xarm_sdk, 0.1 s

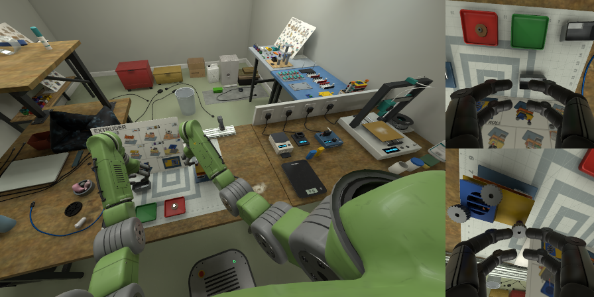R 602 -16 110, 15 5 -99, -28 96 1, 18, tips 19 -17 131, 18 16 131, -18 12 130, -18 -12 130. L 543 251 143, 0 -4 -100, 2 100 -4, 22, tips 18 19 131, 18 -19 131, -18 -19 131, -18 19 131. Base. Camera 107 -21 786, 60 -19 -78, -29 -96 0
right.set_servo_cartesian([602.0, -15.6, 110.5, 179.7, 9.2, -163.7])
right.set_gripper_position(118)
right.move_thumb(18.6, -17.1, 130.6)
right.move_index(18.4, 16.4, 130.9)
right.move_middle(-18.4, 12.1, 129.6)
right.move_ring(-18.4, -12.3, 129.6)
left.set_servo_cartesian([542.8, 251.0, 143.5, -177.9, 0.1, 178.9])
left.set_gripper_position(150)
left.move_thumb(18.5, 19.3, 131.0)
left.move_index(18.4, -18.9, 130.5)
left.move_middle(-18.4, -18.8, 130.6)
left.move_ring(-18.4, 18.7, 130.6)
base.move(0.0, 0.0, 0.0)

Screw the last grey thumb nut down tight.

right.set_servo_cartesian([602.6, -25.1, 108.7, 179.9, 9.7, -194.7])
right.set_gripper_position(15)
right.move_thumb(18.6, -11.1, 127.6)
right.move_index(18.4, 7.4, 126.9)
right.move_middle(-18.4, 7.1, 126.6)
right.move_ring(-18.4, -7.3, 126.6)
left.set_servo_cartesian([543.2, 251.1, 143.3, -178.0, 0.1, 178.9])
left.set_gripper_position(149)
left.move_index(18.4, -18.8, 130.5)
left.move_middle(-18.4, -18.9, 130.5)
